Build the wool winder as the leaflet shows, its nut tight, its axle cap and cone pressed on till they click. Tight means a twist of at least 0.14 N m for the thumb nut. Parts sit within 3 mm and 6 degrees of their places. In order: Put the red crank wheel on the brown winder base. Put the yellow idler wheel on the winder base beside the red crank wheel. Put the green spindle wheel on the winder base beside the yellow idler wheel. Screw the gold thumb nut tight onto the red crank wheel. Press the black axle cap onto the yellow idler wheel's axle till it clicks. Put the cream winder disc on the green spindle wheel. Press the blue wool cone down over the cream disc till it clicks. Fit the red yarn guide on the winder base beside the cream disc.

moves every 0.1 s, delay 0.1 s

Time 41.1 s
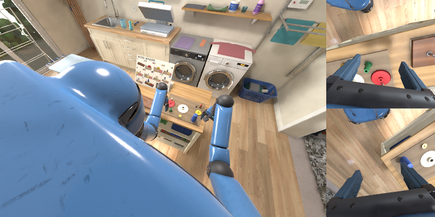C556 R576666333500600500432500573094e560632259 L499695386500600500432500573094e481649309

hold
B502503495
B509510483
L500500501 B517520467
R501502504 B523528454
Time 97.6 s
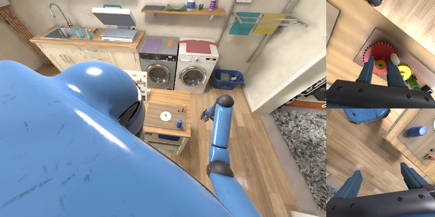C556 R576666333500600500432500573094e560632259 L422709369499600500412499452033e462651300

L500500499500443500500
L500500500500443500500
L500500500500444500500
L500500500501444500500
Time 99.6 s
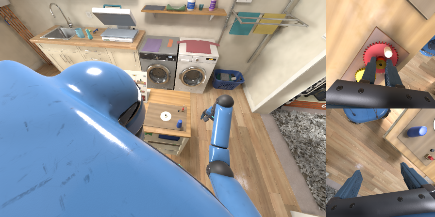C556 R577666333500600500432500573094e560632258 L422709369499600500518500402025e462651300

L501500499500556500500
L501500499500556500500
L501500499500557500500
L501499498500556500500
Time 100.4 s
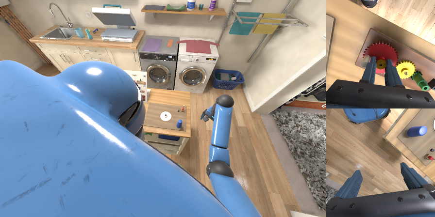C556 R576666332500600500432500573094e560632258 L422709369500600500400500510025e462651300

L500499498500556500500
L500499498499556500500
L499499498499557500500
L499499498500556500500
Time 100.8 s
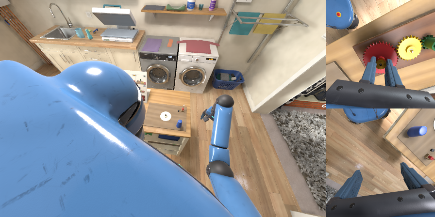C556 R576666332500600500432500573094e560632258 L422709369500600500435500576025e462651300

L499499498500556500500
L499499499500549501500
L499499499500527500500
L499499499500508500500
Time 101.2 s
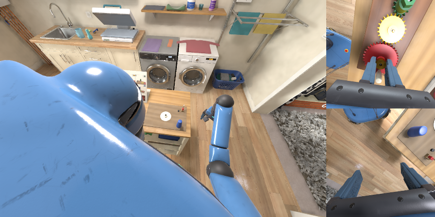C556 R576666332500600500432500573094e560632258 L422709369500600500516500599025e462651300

hold
hold
L499499499500500500514
L499499499500500500508
L499499499500499501500
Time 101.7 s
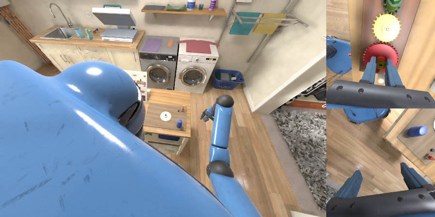C556 R576666332500600500432500573094e560632258 L422709369501600500519500598025e462651300

hold
L499500500500492500500
L499500500500471500500
L500500500500452500500
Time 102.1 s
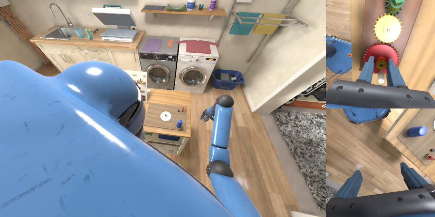C556 R576666333500600500432500573094e560632259 L422709369500600500514500599033e462651300

L501500500500445500500
L500500500500444500500
L500499500500444500500
L500499500500444500500
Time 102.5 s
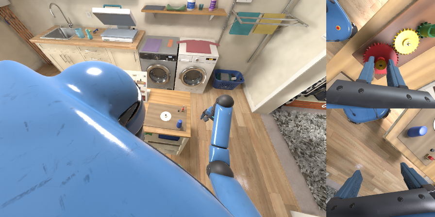C556 R576666333500600500432500573094e560632258 L421709369500600500439500579033e462651300

L500500500500444500500
L500500500500444500500
L500500500500444500500
L500500500500444500500
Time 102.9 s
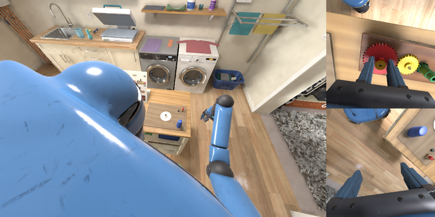C556 R576666333500600500432500573094e560632259 L422709369499600500400499494033e462651300

L500499499500443500500
L500499499501443500500
L500500500501444500500
L500500500500444500500
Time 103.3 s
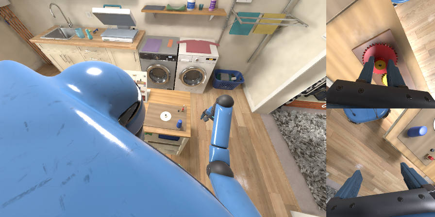C556 R576666333500600500432500573094e560632258 L422709369500600500433500426033e462651300

L500500501500444500500
L500500501500444500500
L499499500500444500500
L499499500500444500500
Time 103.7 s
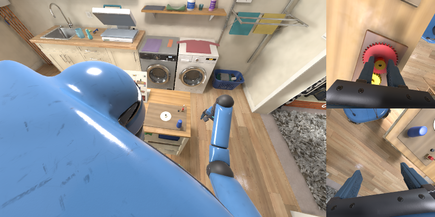C556 R576666333500600500432500573094e560632259 L422709369500600499523499403032e462651300

L500500500501444500500
L499500500501451500486
L499500500500473500500
hold
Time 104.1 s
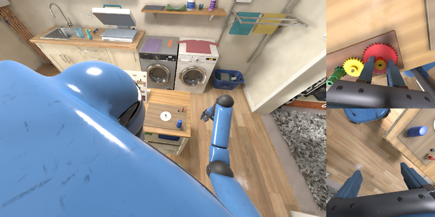C556 R576666333500600500432500573094e560632259 L422709369501600500584499445032e462651300

L499499500500499501500
hold
hold
L500500499500508500500
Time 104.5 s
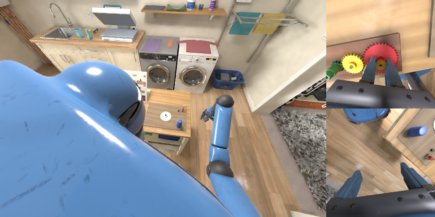C556 R576666332500600500432500573094e560632258 L422709369500600500585500448025e462651300

L500500499500529500492
L500500499500548500500
L500500499500555500500
L500500499500556500500
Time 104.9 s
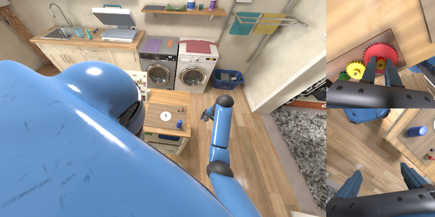C556 R576666333500600500432500573094e560632258 L422709369500600500548500412025e462651300

L500500499500556500500
L500500499500557500500
L500500499500557500500
L500499499500556500500
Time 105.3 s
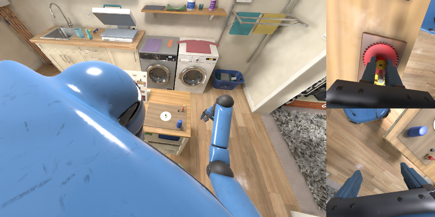C556 R576666332500600500432500573094e560632258 L422709369500600500464500407025e462651300

L500499499500556500500
L500499499500556500500
L500499499500556500500
L500500499500556500500
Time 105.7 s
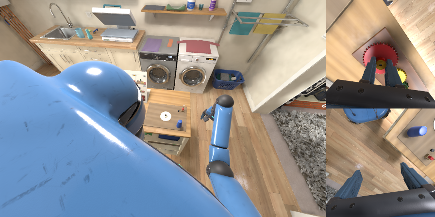C556 R576666332500600500432500573094e560632258 L422709369500600500406500467025e462651300

L500500499500556500500
L500500499500556500500
L500500499500556500500
L500500498500556500500
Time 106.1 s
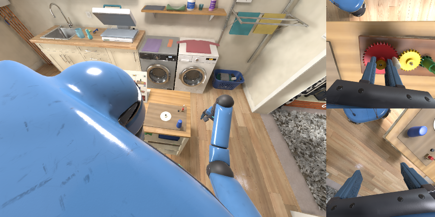C556 R576666333500600500432500573094e560632258 L421710369500600500409500541025e462651300

L499500499500557500500
L499499499500557500500
L499499499500556500500
L499500499500549500500
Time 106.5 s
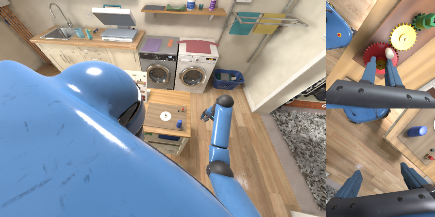C556 R576666332500600500432500573094e560632258 L421710369500600501473500596025e462651300

L499500499500527501500
L499499499500508501500
hold
hold
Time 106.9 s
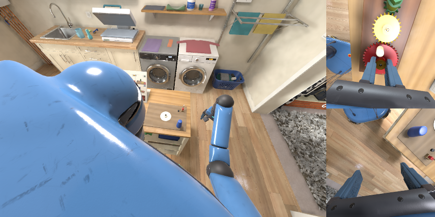C556 R576666333500600500432500573094e560632258 L422710369500600500519500598025e462651300

L499499499500499500514
L499499499500499500508
hold
hold
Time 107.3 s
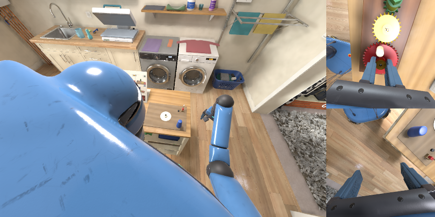C556 R576666332500600500432500573094e560632258 L421710369500600500518500598033e462651300

L500500500500493500500
L500500500500471500500
L500500501500452500500
L500500500500445500500
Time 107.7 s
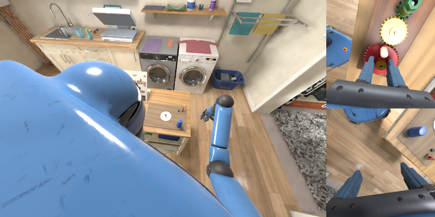C556 R577666333500600500432500573094e560632259 L421710369500600500488500599033e462651300

L500499500500444500500
L500499500500444500500
L500499500500444500500
L500500500500444500500
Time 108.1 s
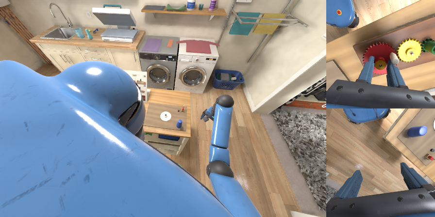C556 R576666333500600500432500573094e560632259 L421709369500600500417500555033e462651300

L500500500500444500500
L500500499500443500500
L500500499500444500500
L500500499500444500500
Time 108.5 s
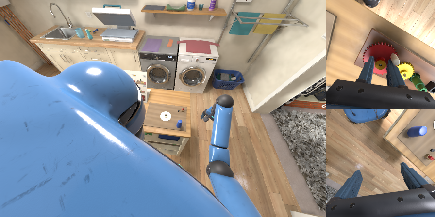C556 R576666333500600500432500573094e560632258 L421710369499600500404499472033e462651300

L500500500500444500500
L500499500500444500500
L500499500500444500500
L500500500501444500500
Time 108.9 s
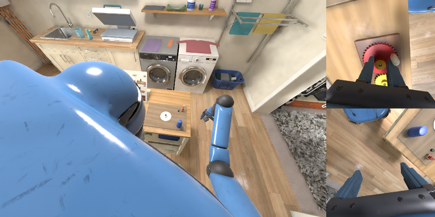C556 R576666333500600500432500573094e560632259 L422709369500600499459499409033e462651300

L500500500501443500500
L500500499500443500500
L500499499500444500500
L500499500500444500500
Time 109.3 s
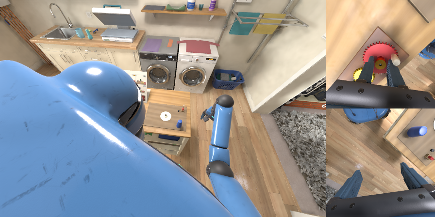C556 R576666333500600500432500573094e560632259 L422710369500600500544500410033e462651300

L500500500500451500486
L500500500500473500500
L500500500500492500500
hold
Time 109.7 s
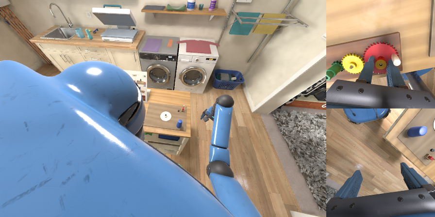C556 R576666333500600500432500573094e560632259 L422710369500600499585500448033e462651300

hold
hold
hold
hold
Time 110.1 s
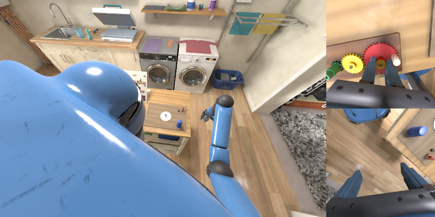C556 R576666333500600500432500573094e560632259 L422710369500600499585500448025e462651300

L500500500500507500500
L500500500500528500492
L500500500500547500500
L500500500500554500500
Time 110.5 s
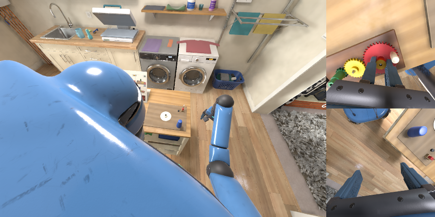C556 R576666333500600500432500573094e560632259 L422710369500600499566500425024e462651300

L500500500500555500500
L500500499500555500500
L500500499500555499500
L501500499500555500500
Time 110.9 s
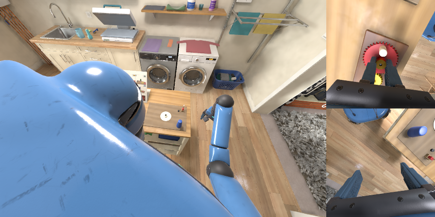C556 R576666332500600500432500573094e560632258 L421710369500600500477500403024e462651300

L501500499500555500500
L501500499499555500500
L500499498499555500500
L500499498499555500500
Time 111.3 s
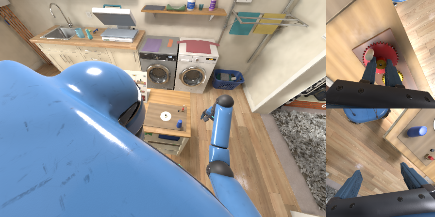C556 R577666333500600500432500573094e560632258 L422710369499600500417500444024e462651300

L500499498499555500500
L500500498499555500500
L500500498500555500500
L500500498500555500500
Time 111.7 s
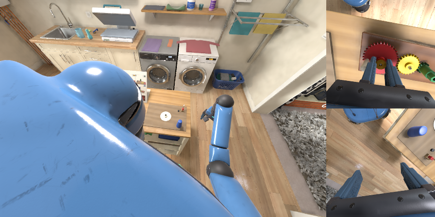C556 R576666332500600500432500573094e560632258 L421710369500600500403500525024e462651300

L499500498499555500500
L499500498499555500500
L499500498500549501500
L500500500500532500490
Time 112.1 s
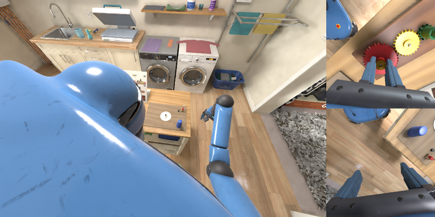C556 R576666333500600500432500573094e560632258 L421710369500600501460499592025e462651300

L501500500500516500500
L501500499500506500500
hold
hold
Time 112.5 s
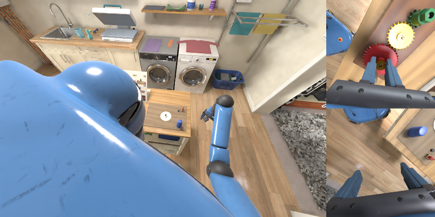C556 R577666333500600500432500573094e560632258 L421710369500600501473499596024e462651300

hold
hold
L501500500500501500515
L501500500500501500509
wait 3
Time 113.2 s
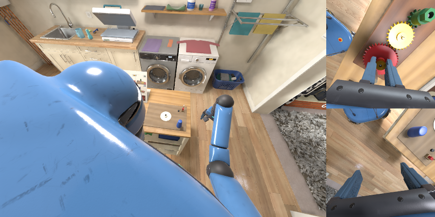C556 R577666333500600500432500573094e560632259 L422710369500600500473499596031e462651300

L500499500
hold
hold
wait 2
L500493500
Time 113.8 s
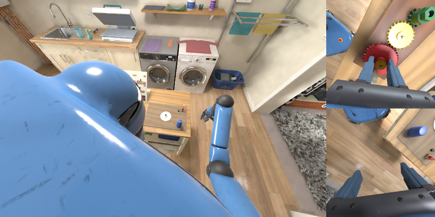C556 R576666333500600500432500573094e560632259 L422710369500600501473499596033e462651300

L500485500
L502474500500499500500
L506467500499497500503
L515475503500491500500
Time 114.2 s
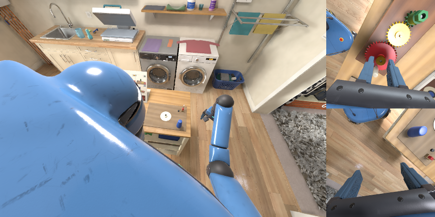C556 R576666333500600500432500573094e560632258 L422703369500600501473499596033e462651300

L525488505500484500500
L536502507499477499500
L543511509500472499496
L547514508500470500500
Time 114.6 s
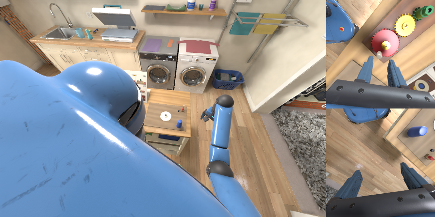C556 R577666333500600500432500573094e560632259 L433697372500600500451500587036e465652300

L548512508500469500500
L548510509500469500506
L548509509500469499500
L549508509501468499500
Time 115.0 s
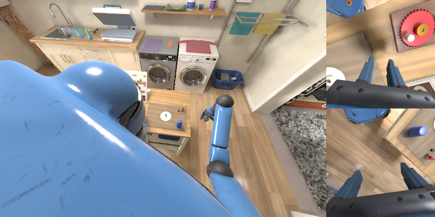C556 R576666333500600500432500573094e560632259 L454702376499600500417499555031e470652298

L549508509501468499500
L549507509500469499500
L549507509500469500500
L549507510500468500500
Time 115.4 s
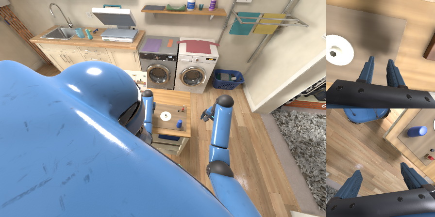C556 R576666333500600500432500573094e560632259 L476706380499600500400500510032e474652300

L549506510501468499500
L550506510501468499500
L550507509500469499500
L550507509500469499500
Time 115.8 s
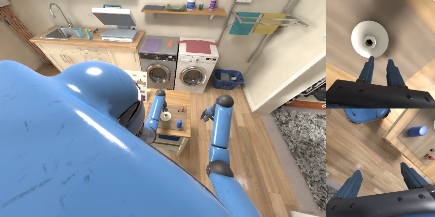C556 R576666333500600500432500573094e560632259 L498709384499600500408499462032e480650306

L550506509500468499500
L549506510500468500500
L547506510501470500500
L542505509501473499500
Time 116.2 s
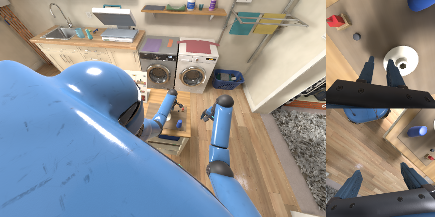C556 R576666333500600500432500573094e560632259 L520713388499600499436499423032e489646316

L535504507500477499500
L525502505500484499500
L515501503501491499500
L506500501501496500500
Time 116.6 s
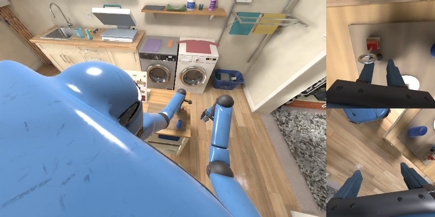C556 R576666333500600500432500573094e560632258 L537715391500600499468499405032e499639324

L501499500500499500500
hold
hold
L499504500
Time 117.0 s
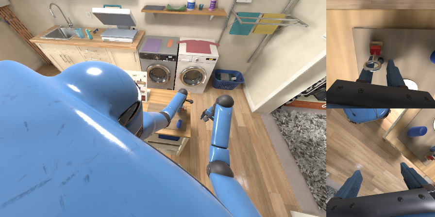C556 R576666333500600500432500573094e560632259 L538715392500600499470499405032e499639324

L499509500
L500509500
L500507500
L500504499
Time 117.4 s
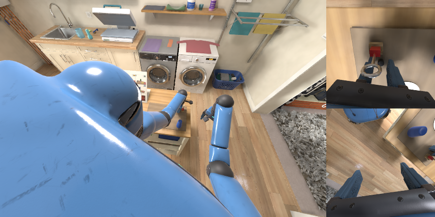C556 R576666333500600500432500573094e560632258 L537718392500600499470499405032e500638325

hold
hold
L499500500500500500477
hold
hold
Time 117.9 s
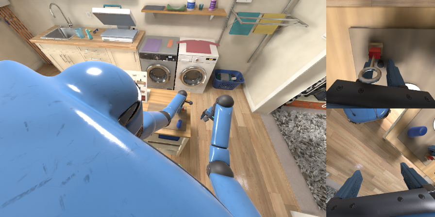C556 R576666333500600500432500573094e560632259 L537719392500600500470499405032e500638325

hold
hold
hold
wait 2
L498492499
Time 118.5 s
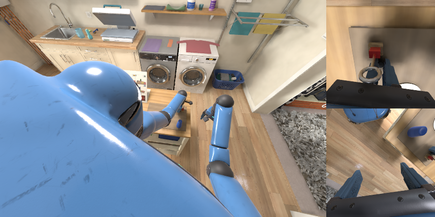C556 R576666333500600500432500573094e560632259 L537719392500600500470499405015e499638325

L494485498500502500500
L480485497500506500500
L466486495500510500500
L455488493500514500500
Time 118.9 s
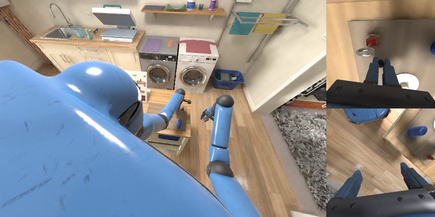C556 R576666333500600500432500573094e560632258 L529713390500600500461500408015e493643319

L449491493500516500500
L447492493500516500500
L447491493500516501500
L448491493500516501500
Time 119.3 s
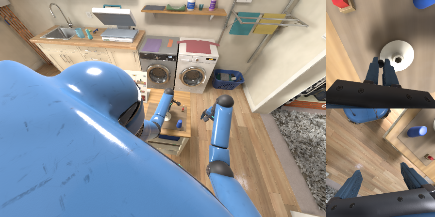C556 R577666333500600500432500573094e560632259 L506709387501600500440501420015e483649310

L448491493500516501500
L448491493500516501500
L447491493500516501500
L447491493500516501500
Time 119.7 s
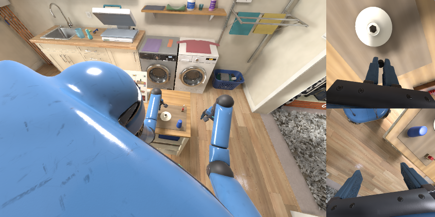C556 R576666333500600500432500573094e560632259 L486705384500600501424501435015e477651305

L447491493500517501500
L447491493499517501500
L448491493499516501500
L448492494500516501500
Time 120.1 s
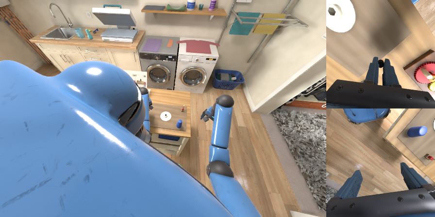C556 R576666333500600500432500573094e560632259 L462701381500600500410500456015e472651302

L447493493500516501500
L446495493500516501500
L446497493500516501500
L446499493500516501500
